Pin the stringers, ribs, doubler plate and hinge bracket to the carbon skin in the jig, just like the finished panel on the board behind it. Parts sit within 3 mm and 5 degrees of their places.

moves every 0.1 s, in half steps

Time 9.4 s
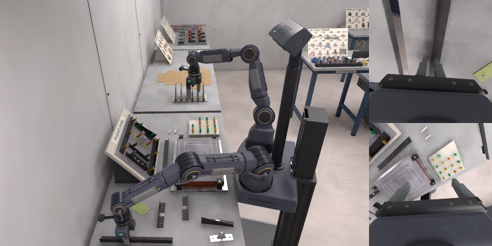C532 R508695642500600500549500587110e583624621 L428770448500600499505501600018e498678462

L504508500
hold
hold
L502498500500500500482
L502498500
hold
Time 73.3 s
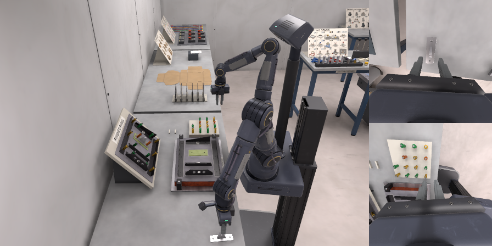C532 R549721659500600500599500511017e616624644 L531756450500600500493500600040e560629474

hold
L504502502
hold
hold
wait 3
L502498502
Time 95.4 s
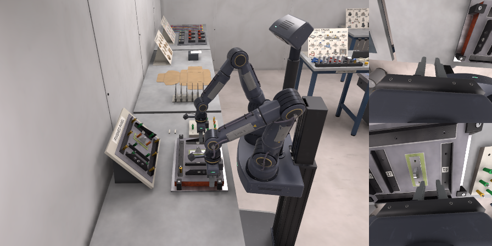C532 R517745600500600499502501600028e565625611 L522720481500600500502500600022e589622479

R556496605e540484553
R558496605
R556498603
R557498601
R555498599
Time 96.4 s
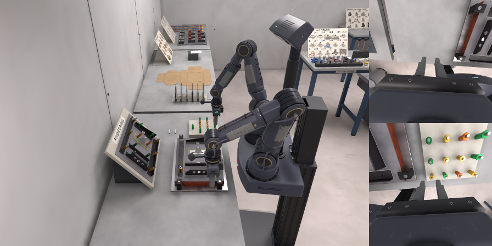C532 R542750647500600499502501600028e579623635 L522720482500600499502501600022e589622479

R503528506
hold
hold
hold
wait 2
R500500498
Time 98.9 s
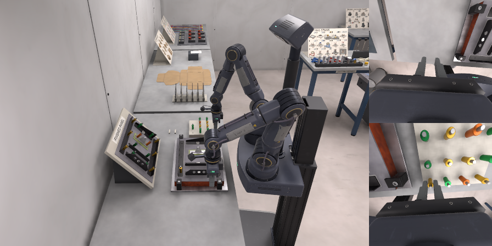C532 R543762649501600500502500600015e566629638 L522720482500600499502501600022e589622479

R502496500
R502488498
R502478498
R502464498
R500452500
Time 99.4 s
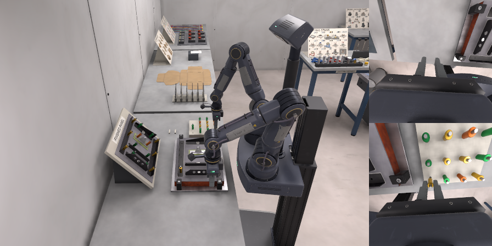C532 R543757649500600500502500600015e571627637 L522720482500600499502501600022e589622479

R500442500
R502438502
R502452502
R502470500
R502486500
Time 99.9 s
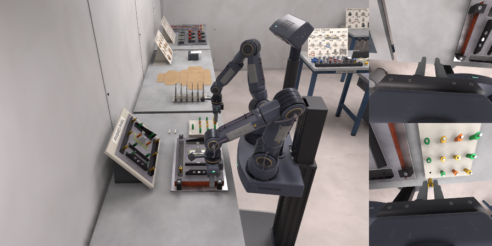C532 R543745649501600500502500600015e585622635 L522720482500600499502501600022e589622479

hold
hold
hold
R500484498
R497468494
R486456480
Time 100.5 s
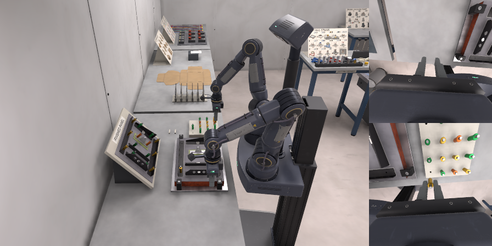C532 R542741648500600500502500600015e589621635 L522720482500600499502501600022e589622479

R472458464
R454474444
R440492429
R435502420e436500458
R433504416
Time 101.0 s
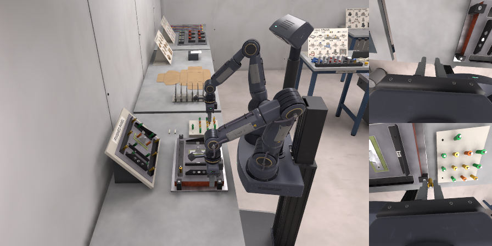C532 R530736633501600500502500600015e583621630 L522720482500600499502501600022e589622479

R436508414
R438510414
R436510412
R434508414
R435510418500500502500
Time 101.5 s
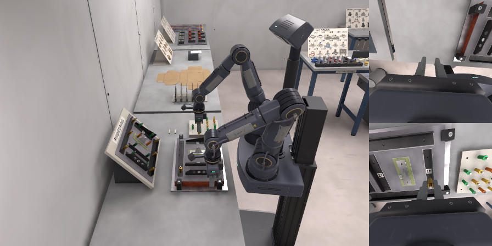C532 R512739609501600500502500600015e567624616 L522720481500600499502501600022e589622479

R435510418
R433510416
R435508416
R439506418
R443506423
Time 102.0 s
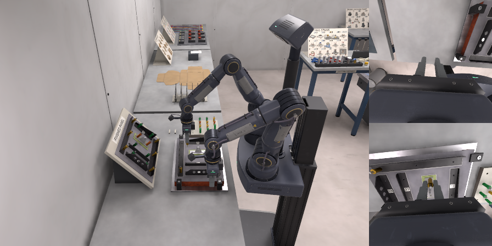C532 R496741589501600500502500600015e553632601 L522720481500600499502501600022e589622479

R456512443
R472518463
R486522482
R496522496
R502514502
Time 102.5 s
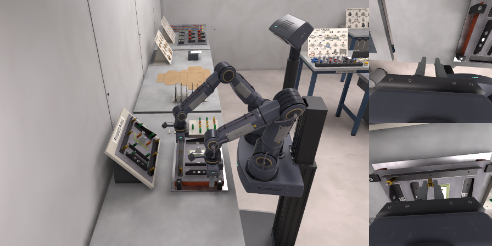C532 R487746577500600500502500600015e546639594 L522720481500600500502500600022e589622479

R504504502
hold
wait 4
R504498504
hold
R502498502
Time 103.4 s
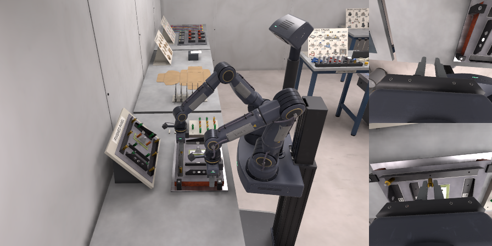C532 R487747577500600500502500600015e546639595 L522720481500600500502500600022e589622479

hold
hold
R502508504
R501518506
R502520504
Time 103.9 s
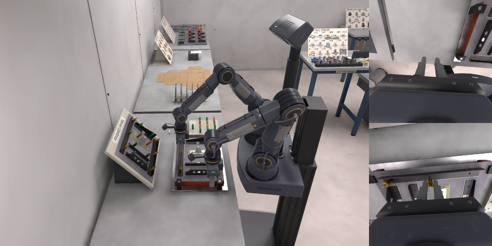C532 R487750578500600500502500600015e545640594 L522720481500600500502500600022e589622479

R502520502
R502520500
R500520498
R500522498
R500520500
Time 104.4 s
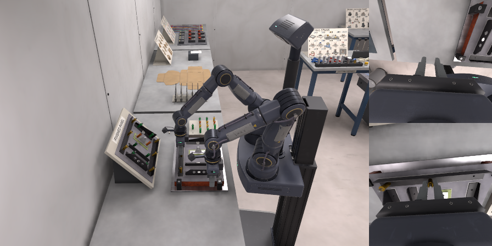C532 R487754577500600500502500600015e543642593 L522720481500600500502500600022e589622479

R504516502
hold
R504504502
R504500502
R504498502
hold
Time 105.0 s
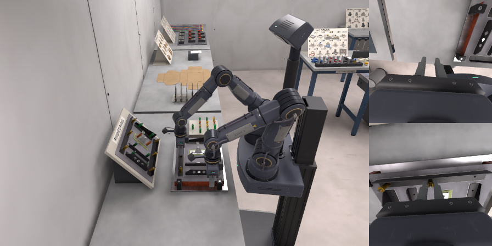C532 R487755577500600500502500600015e543643593 L522720481500600500502500600022e589622479

hold
R502498502500500500514
R502498502500500500509
hold
hold
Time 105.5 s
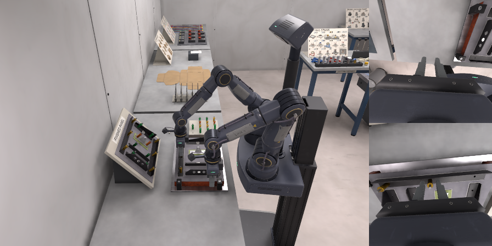C532 R487755578500600500502500600029e543643594 L522720481500600500502500600022e589622479

hold
hold
R502496500
R502484500
R502468502e514486498
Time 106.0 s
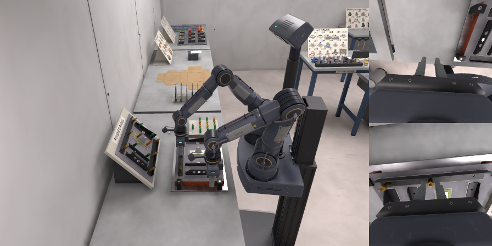C532 R487753577500600500502500600024e543642594 L522720481500600500502500600022e589622479

R505460507
R510462517500500500504
R519476545
R530490572
R538502591
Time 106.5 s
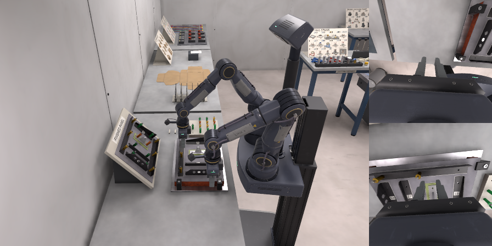C532 R491746588500600500502500600028e548636599 L522720481500600500502500600022e589622479

R541504597
R540506601
R540506603
R540506605
R540506607
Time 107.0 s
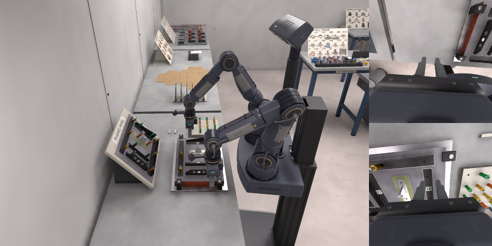C532 R501748616500600500502500600028e554631615 L522720481500600500502500600022e589622479

R540506603
R542504602
R541502599
R540502603
R538504601
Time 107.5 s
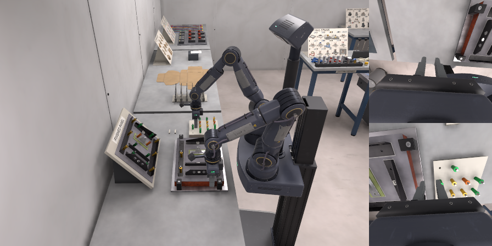C532 R510749640500600500502500600028e560630630 L522720482500600500502500600022e589622479

R538504603
R532508584
R527514564
R516520536
R508524515
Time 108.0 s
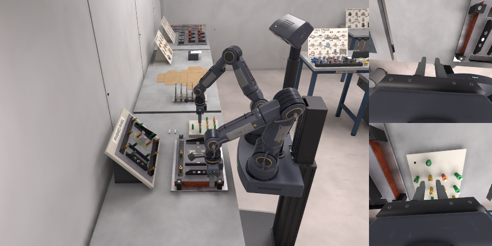C532 R517754661500600500502500600028e562632640 L522720482500600499502501600022e589622479

R504516504
hold
hold
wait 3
R502498498
R502500496
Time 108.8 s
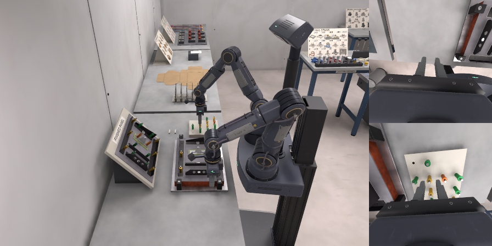C532 R518755661500600500502500600028e561633641 L522720482500600499502501600022e589622479

hold
hold
R500498500
R502500500
R504506498
R504514496
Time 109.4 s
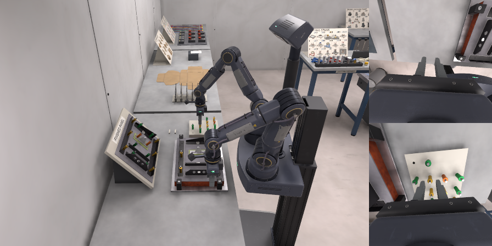C532 R518756661500600500502500600028e560634641 L522720482500600499502501600022e589622479

R504522496
R504526498
R502524500
R502518500
hold
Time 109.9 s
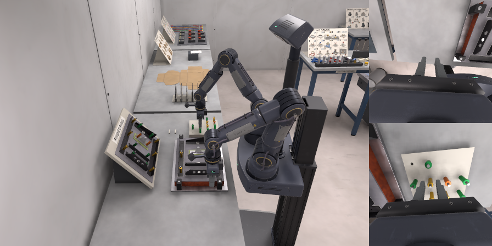C532 R518762660500600500502500600028e557637642 L522720482500600499502501600022e589622479

hold
hold
R502500498500500500472
hold
hold
R502498500
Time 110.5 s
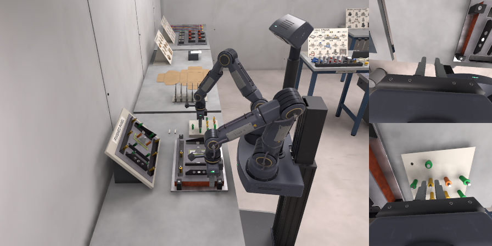C532 R518762660500600500502500600015e556637642 L522720482500600499502501600022e589622479

hold
hold
R502492500
R502482500
R502470500
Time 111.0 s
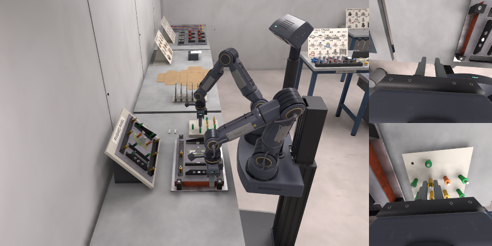C532 R518760660500600500502500600015e557636642 L522720482500600499502501600022e589622479

R500462500
R502452500e526478483
R502440500
R502444500
R502460500
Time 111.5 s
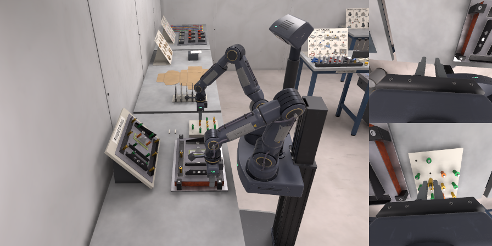C532 R518747660500600500502500600015e566630638 L522720482500600499502501600022e589622479

R502478500
hold
hold
hold
R492498485
R478496465
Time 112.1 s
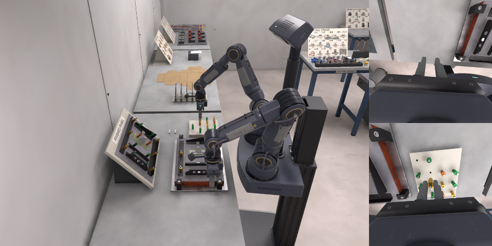C532 R518745659500600500502500600015e567629638 L522720482500600499502501600022e589622479

R461494437
R450494414
R443492401
R441492398
R440490396
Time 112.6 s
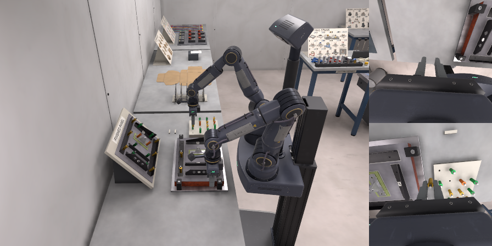C532 R504743637501600500502500600015e560630627 L522720482500600499502501600022e589622479

R439490398
R442492407
R446494411
R458502429
R474510451
